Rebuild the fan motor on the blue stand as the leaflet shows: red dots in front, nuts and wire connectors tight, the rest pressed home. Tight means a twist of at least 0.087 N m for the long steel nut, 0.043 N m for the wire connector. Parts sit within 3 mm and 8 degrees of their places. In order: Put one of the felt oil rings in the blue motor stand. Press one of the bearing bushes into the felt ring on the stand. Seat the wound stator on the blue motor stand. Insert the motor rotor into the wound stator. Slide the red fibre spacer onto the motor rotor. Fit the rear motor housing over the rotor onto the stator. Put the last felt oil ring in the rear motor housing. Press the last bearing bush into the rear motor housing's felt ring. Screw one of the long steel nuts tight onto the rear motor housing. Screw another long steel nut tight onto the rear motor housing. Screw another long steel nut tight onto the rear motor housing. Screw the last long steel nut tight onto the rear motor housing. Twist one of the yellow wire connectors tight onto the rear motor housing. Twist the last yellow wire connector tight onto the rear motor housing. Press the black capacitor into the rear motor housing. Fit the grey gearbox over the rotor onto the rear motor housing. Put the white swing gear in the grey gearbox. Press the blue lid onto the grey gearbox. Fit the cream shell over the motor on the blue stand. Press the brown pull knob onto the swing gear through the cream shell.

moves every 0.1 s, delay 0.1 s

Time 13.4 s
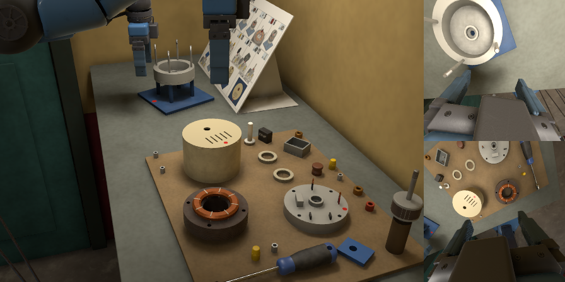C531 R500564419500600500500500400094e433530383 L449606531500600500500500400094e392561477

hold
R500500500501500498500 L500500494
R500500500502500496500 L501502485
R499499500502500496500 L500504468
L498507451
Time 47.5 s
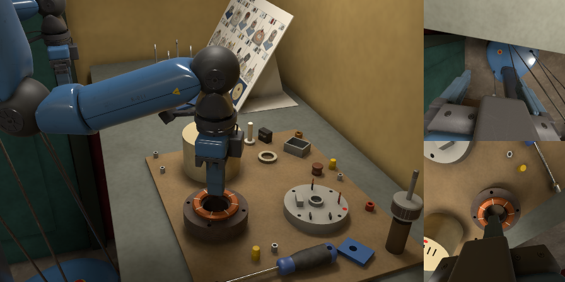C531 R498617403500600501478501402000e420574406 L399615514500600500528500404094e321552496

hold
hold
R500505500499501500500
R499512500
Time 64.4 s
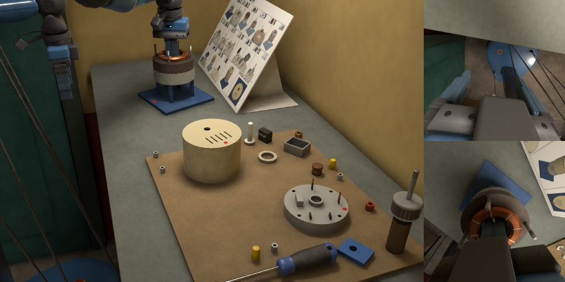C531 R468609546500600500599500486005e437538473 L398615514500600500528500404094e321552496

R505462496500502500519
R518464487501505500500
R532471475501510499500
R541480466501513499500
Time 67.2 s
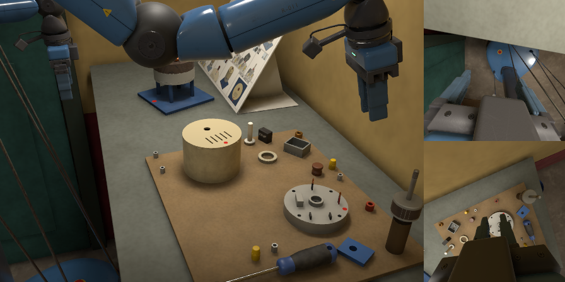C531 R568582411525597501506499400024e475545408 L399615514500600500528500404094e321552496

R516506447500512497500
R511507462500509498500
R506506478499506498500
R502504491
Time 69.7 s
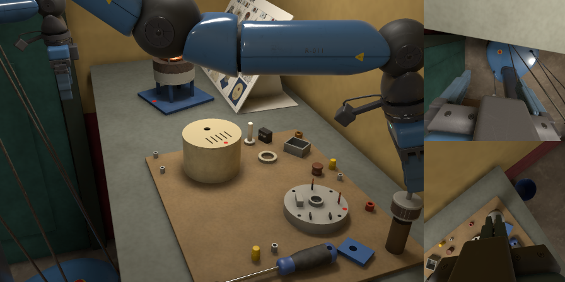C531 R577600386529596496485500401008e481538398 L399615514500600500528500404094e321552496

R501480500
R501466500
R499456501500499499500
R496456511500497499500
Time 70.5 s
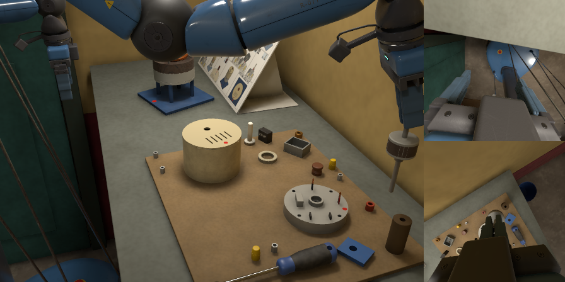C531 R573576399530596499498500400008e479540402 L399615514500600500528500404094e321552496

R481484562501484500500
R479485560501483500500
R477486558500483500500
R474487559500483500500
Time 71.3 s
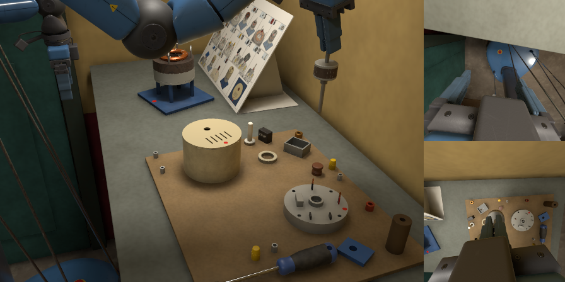C531 R552565452525596513547500412008e471547423 L399615514500600500528500404094e321552496

R468491556500483500500
R465491554500483500500
R463493553501484499500
R462493553502483498500
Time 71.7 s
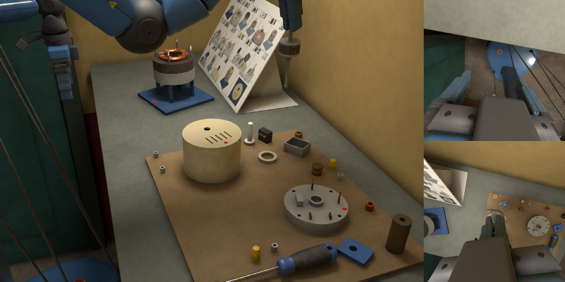C531 R537561477521596520568500427008e466548434 L399615514500600500528500404094e321552496

R461493552502483498500
R459494551502483498500
R457495550501483498500
R457496549501482499500
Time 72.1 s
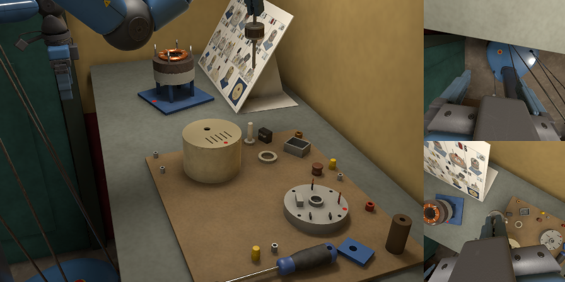C531 R519559500518595527584499446008e458550443 L399615514500600500528500404094e321552496

R457496549500482500500
R455497547499482501500
R453499545499482501500
R453502543499482501500
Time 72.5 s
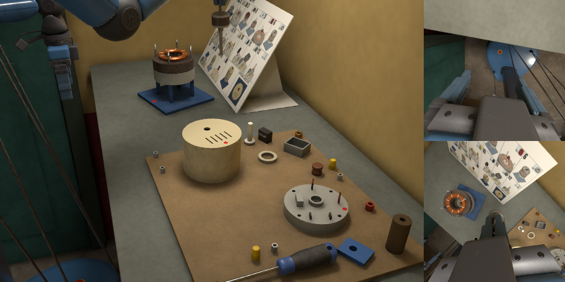C531 R499559521510595530596499472008e451549453 L399615514500600500528500404094e321552496

R453505542498482502500
R453509540499482501500
R454515536500483500500
R461524528500486500500
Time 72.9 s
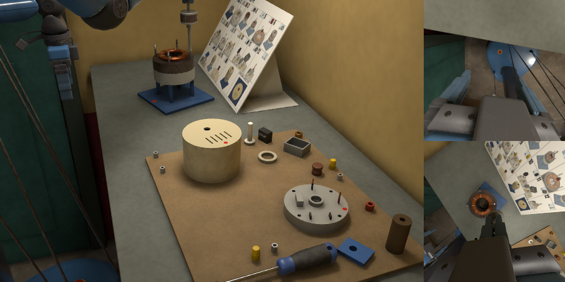C531 R478563540500596529600500499008e443546462 L399615514500600500528500404094e321552496

R472531520500490500500
R486529510501495500500
R497521502
R501511499500500500500
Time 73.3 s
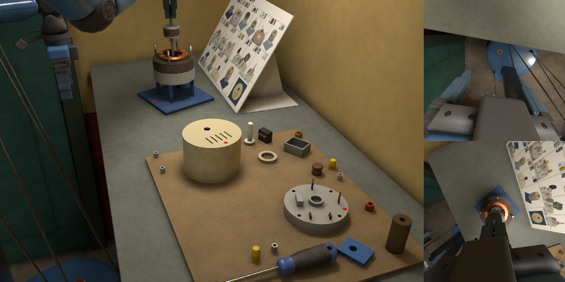C531 R468575547497595529599500512008e437548463 L398615514500600500528500404094e321552496

hold
hold
R500498499
hold
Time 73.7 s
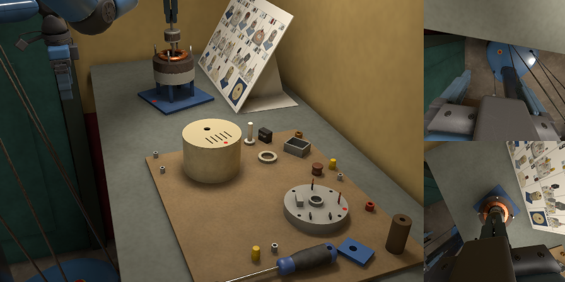C531 R468577547497596529599500512008e436549463 L399615514500600500528500404094e321552496

hold
hold
hold
R500498499
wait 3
R500500500
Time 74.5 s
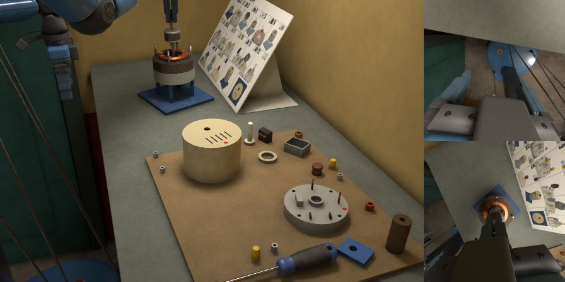C531 R468577547497596529599500512008e437549463 L399615514500600500528500404094e321552496

R499502501
R498503502
R498504502
R499504501
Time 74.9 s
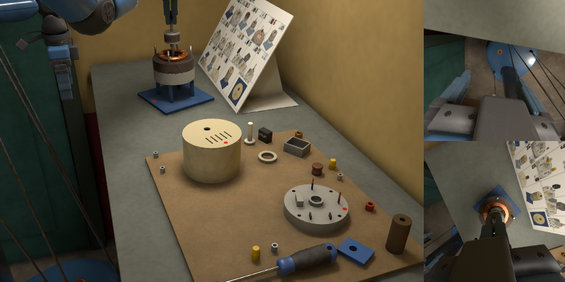C531 R468578548497596529599500512008e436549463 L399615514500600500528500404094e321552496

R499504500
R499504500
R500504500
R500504499
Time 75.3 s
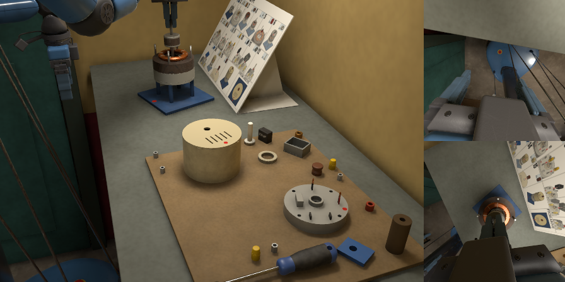C531 R468581548497596529599500512008e436549462 L399615514500600500528500404094e321552496

R499504500
R499504500
R500504500
R500504500
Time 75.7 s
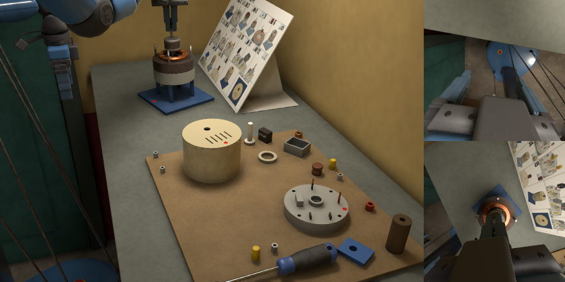C531 R468583548497596529599500512008e436550462 L399615514500600500528500404094e321552496

R500504500
R500504500
R500504500
R500504500
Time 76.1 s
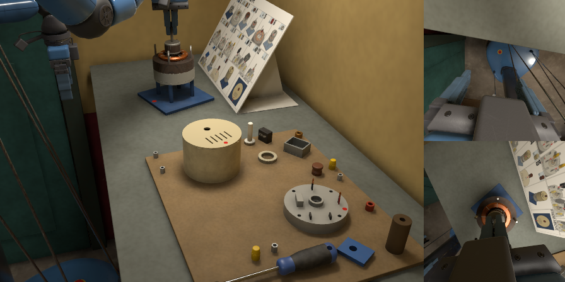C531 R468586548497596529599500512008e436550461 L399615514500600500528500404094e321552496

R500504500
R500504500
R500504500501500500500
R499504501
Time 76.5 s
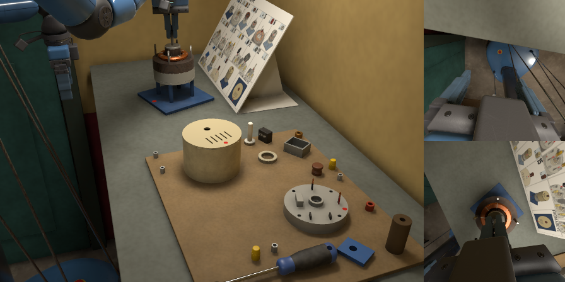C531 R468588548497596529599500512008e435551461 L399615514500600500528500404094e321552496

R499504501
R499504501
R499506501
R500499501
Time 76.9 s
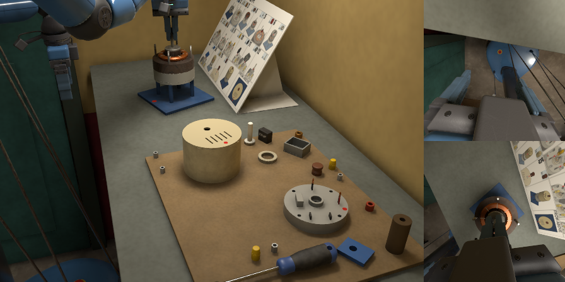C531 R468590548497596529599499512008e435551461 L398615514500600500528500404094e321552496

hold
hold
hold
hold
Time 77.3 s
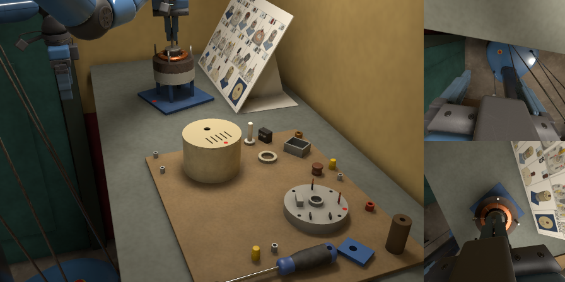C531 R468590548497596529599500512008e435551461 L399615514500600500528500404094e321552496

hold
hold
R500500501
R500502501
R500504501
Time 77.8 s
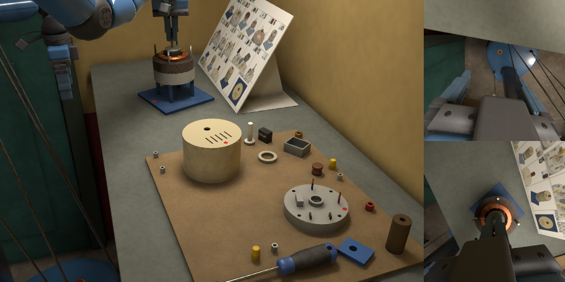C531 R468590548497596529599500512008e435551461 L399615514500600500528500404094e321552496

R500504500
R500504500
R500505501
R500505501
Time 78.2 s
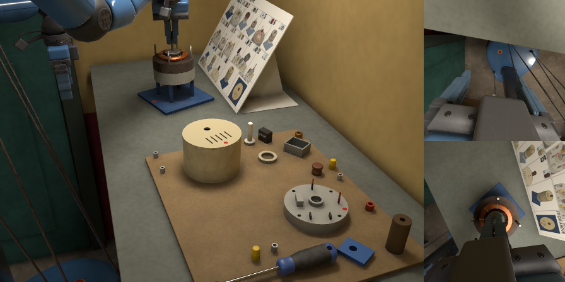C531 R468593548497596529599500512008e435551460 L399615514500600500528500404094e321552496

R500504501
R500504501
R500504501
R500504501
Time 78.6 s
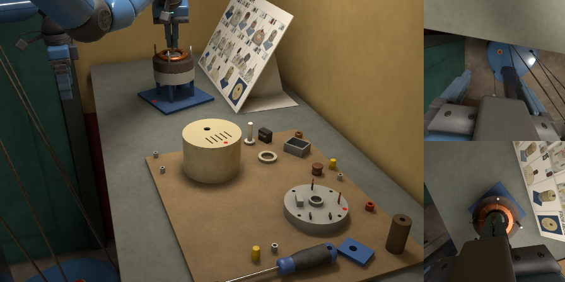C531 R468595548497596529599500512008e435552460 L399615514500600500528500404094e321552496

R499504501
R499503501
hold
hold
R500499500
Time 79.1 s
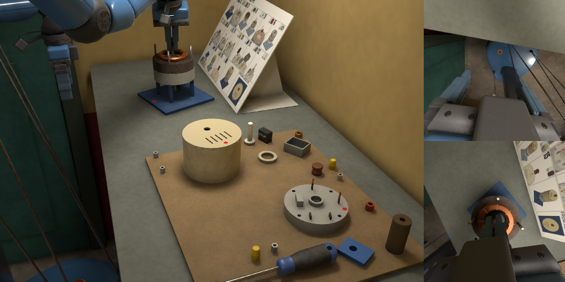C531 R468597548497596529599500512008e435552460 L399615514500600500528500404094e321552496

hold
hold
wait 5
R500500500500500500514
R500501501500500500508
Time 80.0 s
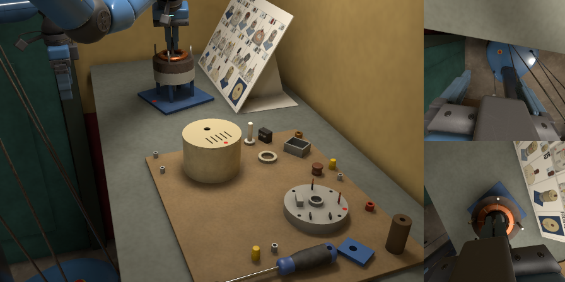C531 R468597548497595530599500512008e435552459 L399615514500600500528500404094e321552496

R500502502
hold
hold
hold
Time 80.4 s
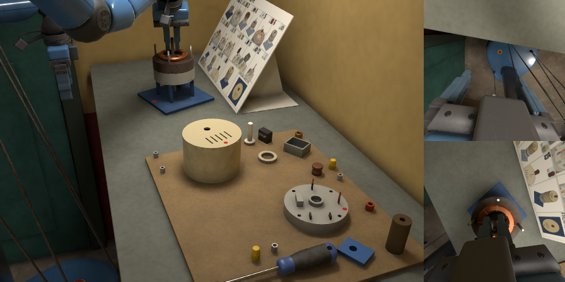C531 R468597549497595530599500512016e435552460 L398615514500600500528500404094e321552496

hold
hold
hold
hold
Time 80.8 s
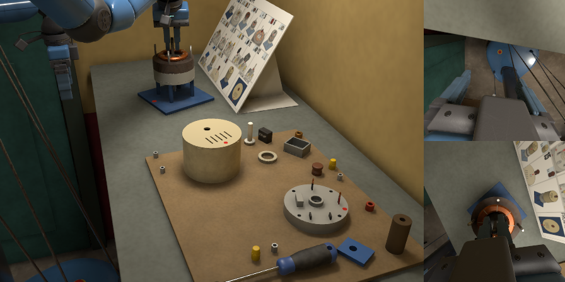C531 R468597548497595530599500512016e435552460 L398615514500600500528500404094e321552496

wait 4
R499500500
hold
hold
hold
R500491500
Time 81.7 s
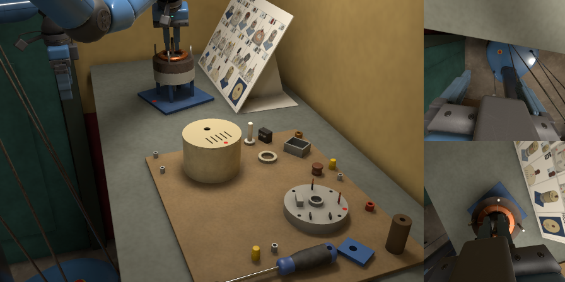C531 R467597549497595530599500512016e435552460 L398615514500600500528500404094e321552496

R502481499
R508472495499503500500
R517469488499506501516
R531473478498510501500
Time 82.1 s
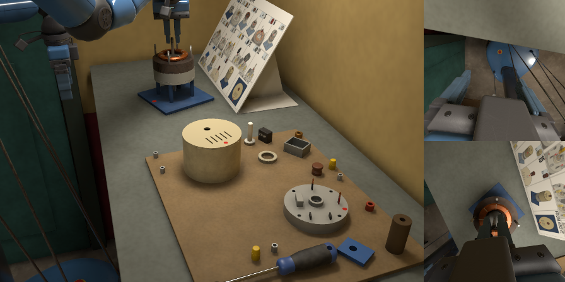C531 R469590548497596529599500510016e436551461 L398615514500600500528500404094e321552496

R543481468497513501500
R549485462497515501500
R550486459497516502500
R548488458497516502500
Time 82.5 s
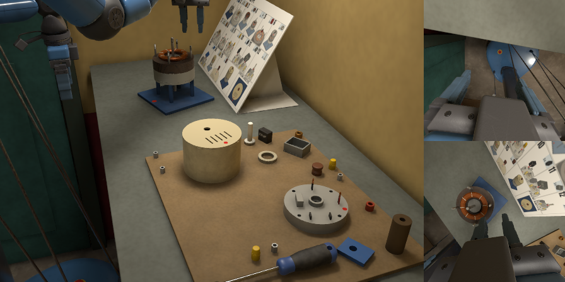C531 R486580535501597526600501491032e443550457 L398615514500600500528500404094e321552496

R546490457496516501500
R544491456496516501500
R543491455497516502500
R541492454497516502500
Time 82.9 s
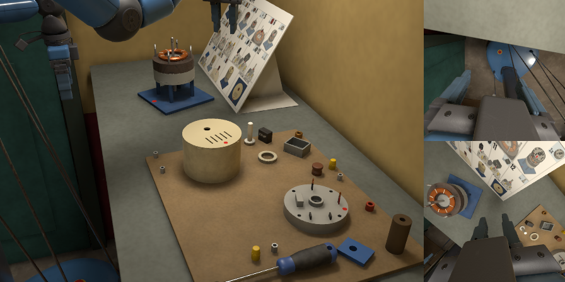C531 R507575516504598521594503467032e453549451 L399615514500600500528500404094e321552496

R539493453497516501500
R539494453497516501500
R539495453497516502500
R539495451497516502500
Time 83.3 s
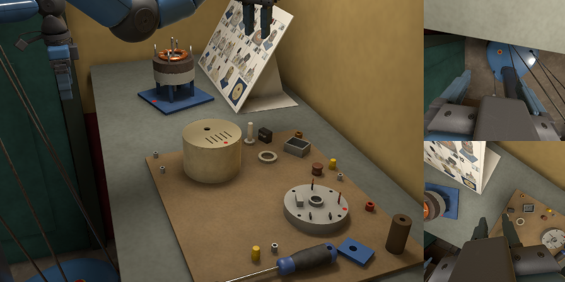C531 R525572495506599516583504445032e462546444 L399615514500600500528500404094e321552496

R538494449497516502500
R537494447497516502500
R536494446498516502500
R534494446498516501500
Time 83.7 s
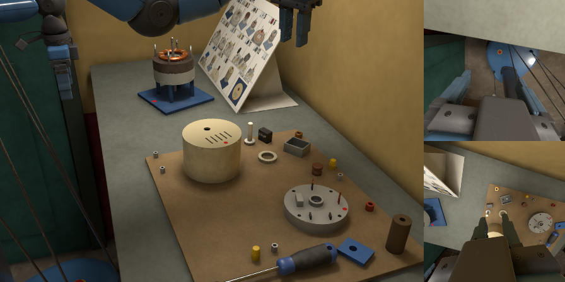C531 R543570473505599510567504426032e472541436 L399615514500600500528500404094e321552496

R531495446497516502500
R529496445497516502500
R528496444498516502500
R525497443498516502500
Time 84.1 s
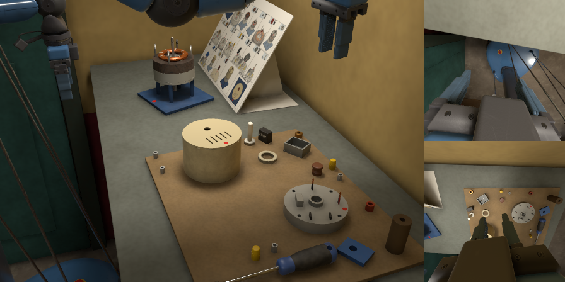C531 R557568449504600505546503411032e482534426 L399615514500600500528500404094e321552496

R524498442498516502500
R523500444498516502500
R520501450498515501500
R514503464498510501500
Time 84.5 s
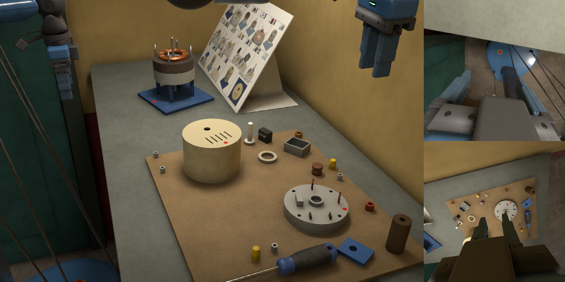C531 R569568423501600502523502403032e490523414 L399615514500600500528500404094e321552496

R508505479499506501500
R503503492499503500500
R501500498
hold
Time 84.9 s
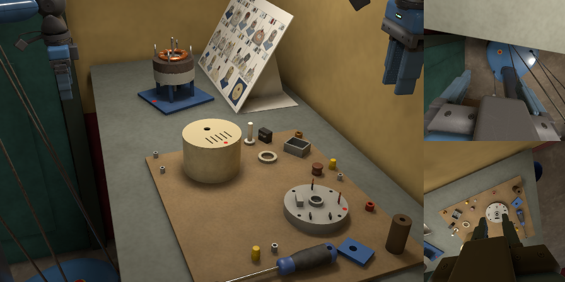C531 R573569412499600500512500401032e493516409 L399615514500600500528500404094e321552496

hold
R500501500
R500503500 L500502500
R500507500e499509500 L500507500e500507500
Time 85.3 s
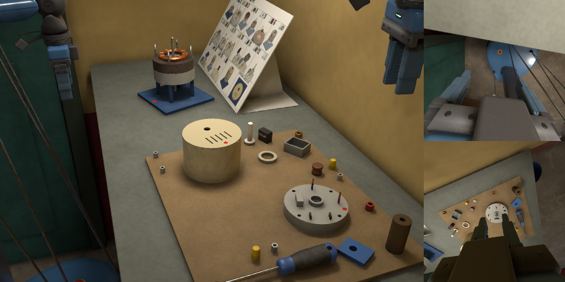C531 R573569412500600500512500401032e493516409 L398615514500600500528500404094e321552496

R499512501e499516500 L500512500e500514501
R499516501e500520500 L500516500e500518500
R500520500e500520500 L500520500e500519500
R500525500e500521500 L500525500e500520500
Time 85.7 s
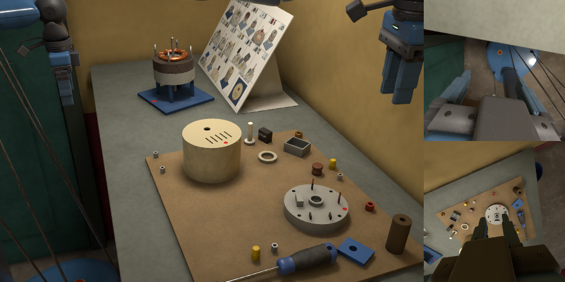C531 R573575412500600500512500401032e493521409 L399621514500600500528500404094e321557496

R500525500e500521500 L500525500e500520500
R500522500e500521500 L500522500e500520500
R500519500e500520500 L500519500e500520500
R500519500e500520500 L500519500e500520500
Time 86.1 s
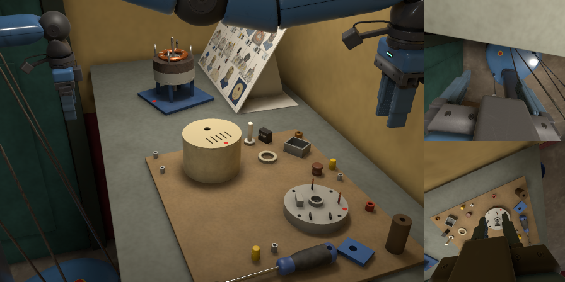C531 R573586412500600500512500401032e493531409 L399631514500600500528500404094e321566496

R500520500e500521500 L499520500e500520500
R500519500e500521500 L499519500e500520500
R500519500e500521500 L500519500e500520500
R500520500e500521500 L500521500e500521500
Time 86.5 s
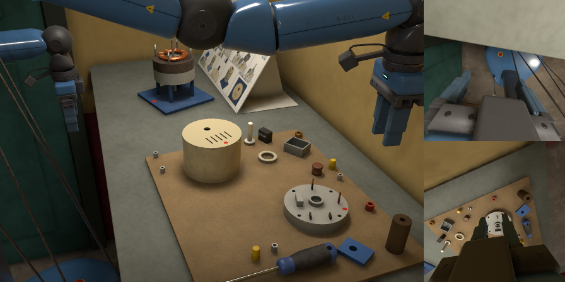C531 R573594412500600500512500401032e493540409 L398640514500600500528500404094e321575496

R500521500e500522500 L500522500e500521500
R500521500e500521500 L500521500e500521500
R500521500e500521500 L500520500e500521500
R500520500e500521500 L500520500e500521500
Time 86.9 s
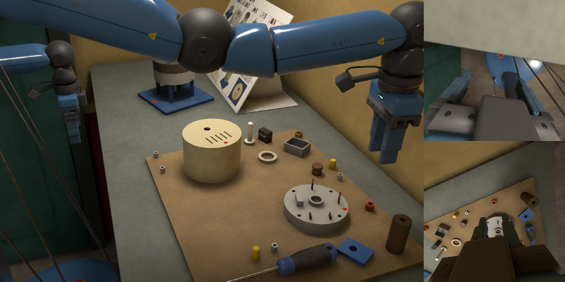C531 R573604412500600500512500401032e493549409 L398650514500600500528500404094e321585496

R500519500e500521500 L500520500e500521500
R500520500e500521500 L500520500e500521500
R500522500e500522500 L500521500e500521500
R500521500e500522500 L500521500e500521500
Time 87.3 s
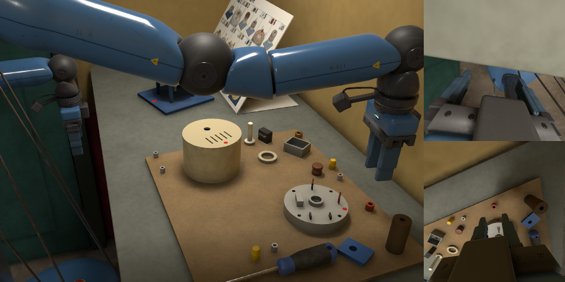C531 R573613412500600500512500401032e493558409 L399659514500600500528500404094e321594496

R500520500e500522500 L500521500e500521500
R500519500e500522500 L500519500e500521500
R500516500e500521500 L500516500e500521500
R500511500e500517500 L499511500e499516500
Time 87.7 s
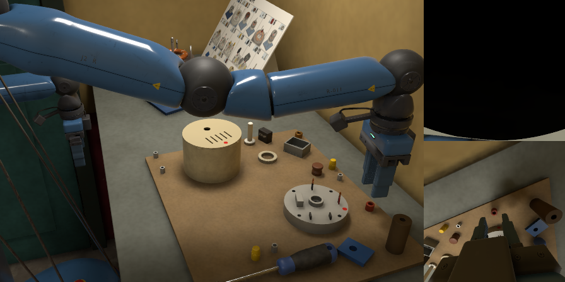C531 R573622412500600500512500401032e493568409 L399668514500600500528500404094e321604496

R500506500 L499507500
hold
hold
R499501500
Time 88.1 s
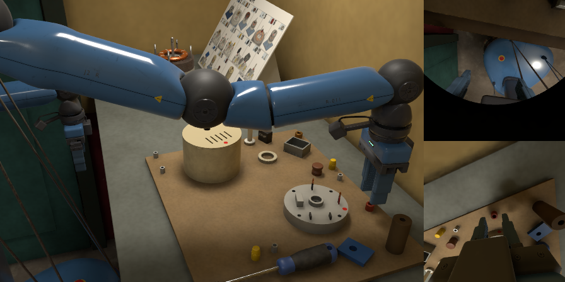C531 R573625412500600500512500401032e494572409 L398671514500600500528500404094e321608496

hold
hold
R500508500
R501516500500500499500
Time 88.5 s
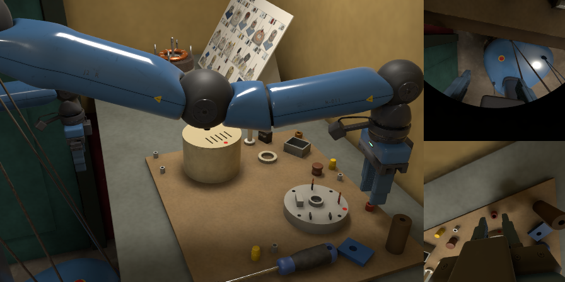C531 R573626412500600500512500401032e493572409 L398672514500600500528500404094e321608496

R501517500
R500514500
R500508500
hold
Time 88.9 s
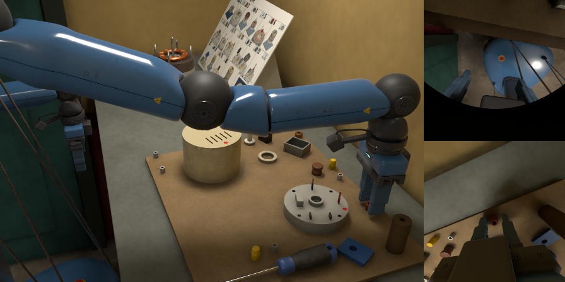C531 R573632412500600500512500401032e493573409 L398672514500600500528500404094e321608496

hold
R500500500500500500478
hold
hold
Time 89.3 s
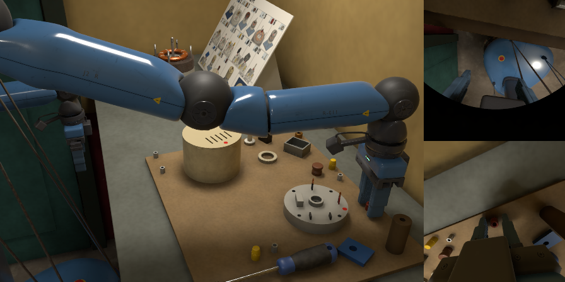C531 R573633412500600500512500401032e493573409 L398672514500600500528500404094e321608496

hold
hold
hold
hold
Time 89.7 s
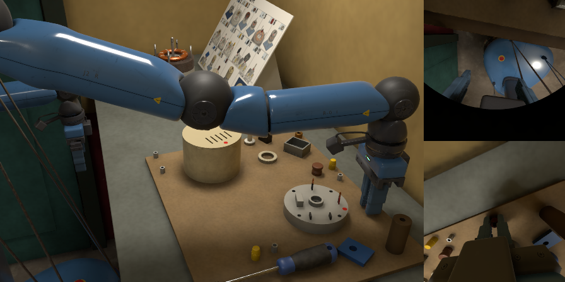C531 R573633412500600500512500401015e493573409 L398672514500600500528500404094e321608496

hold
R500500500500500500494
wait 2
R500499500 L500498500
R500495500e500495499 L500494500e500495501
R500489500e500488499 L500489500e500489501
R500483500e500482499 L500484500e500483500
